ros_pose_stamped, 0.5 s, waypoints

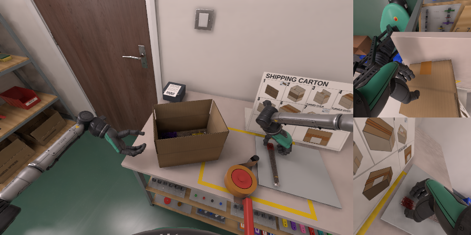R 468 -446 851, 8 -4 -100, -29 -96 2, 41, tips 15 19 124, 21 75 125, 4 75 125, -12 76 122, -28 78 109. L 443 143 928, 16 -99 -3, 54 6 84, 36, tips 15 -21 124, 21 -72 125, 4 -72 125, -12 -73 122, -28 -74 109. Base. Head 0 45. Camera 91 0 1431, 69 0 -72, 0 -100 0
right_pose: {position: {x: 0.4682, y: -0.4463, z: 0.8506}, orientation: {x: 0.988, y: -0.148, z: 0.044, w: 0.015}}
right_gripper: {position: 0.0412}
right_thumb: {thumb_x: 0.0146, thumb_y: 0.0188, thumb_z: 0.1243}
right_index: {index_x: 0.0210, index_y: 0.0751, index_z: 0.1251}
right_middle: {middle_x: 0.0041, middle_y: 0.0749, middle_z: 0.1255}
right_ring: {ring_x: -0.0124, ring_y: 0.0756, ring_z: 0.1218}
right_little: {little_x: -0.0278, little_y: 0.0777, little_z: 0.1089}
left_pose: {position: {x: 0.4426, y: 0.1425, z: 0.9282}, orientation: {x: 0.670, y: 0.260, z: -0.144, w: 0.681}}
left_gripper: {position: 0.0361}
left_thumb: {thumb_x: 0.0150, thumb_y: -0.0210, thumb_z: 0.1245}
left_index: {index_x: 0.0208, index_y: -0.0719, index_z: 0.1253}
left_middle: {middle_x: 0.0041, middle_y: -0.0724, middle_z: 0.1249}
left_ring: {ring_x: -0.0122, ring_y: -0.0732, ring_z: 0.1216}
left_little: {little_x: -0.0280, little_y: -0.0742, little_z: 0.1093}
base: {forward: 0.0000, left: 0.0000, turn_left: 0.000}
head: {pan: 0.000, tilt: 0.786}

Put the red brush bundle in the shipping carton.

right_pose: {position: {x: 0.4662, y: -0.4463, z: 0.8426}, orientation: {x: 0.988, y: -0.150, z: 0.045, w: 0.016}}
right_gripper: {position: 0.0378}
right_thumb: {thumb_x: 0.0147, thumb_y: 0.0228, thumb_z: 0.1243}
right_index: {index_x: 0.0210, index_y: 0.0731, index_z: 0.1251}
right_middle: {middle_x: 0.0042, middle_y: 0.0727, middle_z: 0.1250}
right_ring: {ring_x: -0.0124, ring_y: 0.0726, ring_z: 0.1218}
right_little: {little_x: -0.0278, little_y: 0.0737, little_z: 0.1089}
left_pose: {position: {x: 0.4423, y: 0.1437, z: 0.9278}, orientation: {x: 0.670, y: 0.260, z: -0.144, w: 0.681}}
left_gripper: {position: 0.0357}
left_thumb: {thumb_x: 0.0149, thumb_y: -0.0207, thumb_z: 0.1245}
left_index: {index_x: 0.0209, index_y: -0.0723, index_z: 0.1251}
left_middle: {middle_x: 0.0041, middle_y: -0.0725, middle_z: 0.1249}
left_ring: {ring_x: -0.0122, ring_y: -0.0727, ring_z: 0.1216}
left_little: {little_x: -0.0279, little_y: -0.0744, little_z: 0.1093}
base: {forward: -0.0001, left: 0.0001, turn_left: 0.001}
